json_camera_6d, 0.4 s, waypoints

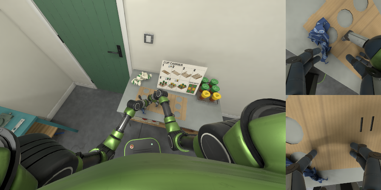R 91 90 972, 3 50 87, 96 24 -17, 84, tips 0 -51 145, 12 50 146, -12 50 147. L 16 105 898, 7 27 96, 92 -40 4, 64, tips 0 41 145, 12 -40 146, -12 -40 147. Base. Head -6 60. Camera 1684, 0 -50 -87
{"right": {"position": [0.091, 0.090, 0.972], "rotation": [0.292, -0.833, 0.470, 0.956, 0.240, -0.168], "gripper": 0.084, "thumb": [0.000, -0.051, 0.145], "index": [0.012, 0.050, 0.146], "middle": [-0.012, 0.050, 0.147]}, "left": {"position": [0.016, 0.105, 0.898], "rotation": [-0.392, -0.879, 0.273, 0.917, -0.397, 0.039], "gripper": 0.064, "thumb": [0.000, 0.041, 0.145], "index": [0.012, -0.040, 0.146], "middle": [-0.012, -0.040, 0.147]}, "base": [0.000, 0.000, 0.000], "head": [-0.104, 1.046]}

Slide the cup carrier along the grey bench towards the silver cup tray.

{"right": {"position": [0.091, 0.094, 0.976], "rotation": [0.290, -0.833, 0.471, 0.956, 0.238, -0.169], "gripper": 0.085, "thumb": [0.000, -0.054, 0.145], "index": [0.012, 0.050, 0.146], "middle": [-0.012, 0.047, 0.147]}, "left": {"position": [0.010, 0.115, 0.923], "rotation": [-0.365, -0.872, 0.326, 0.931, -0.331, 0.156], "gripper": 0.064, "thumb": [0.000, 0.041, 0.145], "index": [0.012, -0.040, 0.146], "middle": [-0.012, -0.040, 0.147]}, "base": [0.000, 0.000, 0.000], "head": [-0.106, 1.044]}
